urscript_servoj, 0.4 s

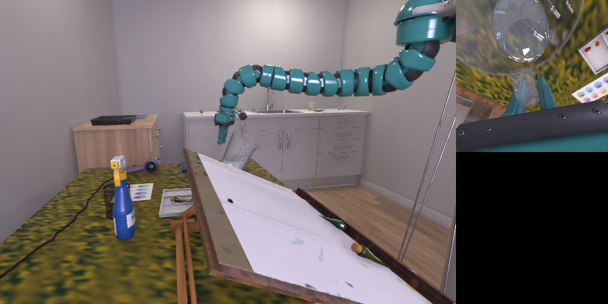R joints 64 29 -25 4 -8 -30 18, 728 -525 181, 16 -14 -98, 57 82 -2, 22. Torso joints 670. Camera 935 609 388, -20 -96 -22, -98 20 -1
servoj([1.1253, 0.5029, -0.4321, 0.0621, -0.1401, -0.5279, 0.3209])
rq_move(204)
set_torso([0.670])

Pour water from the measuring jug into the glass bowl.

servoj([0.9964, 0.5068, -0.4080, 0.0665, -0.2304, -0.5363, 0.6887])
rq_move(252)
set_torso([0.665])
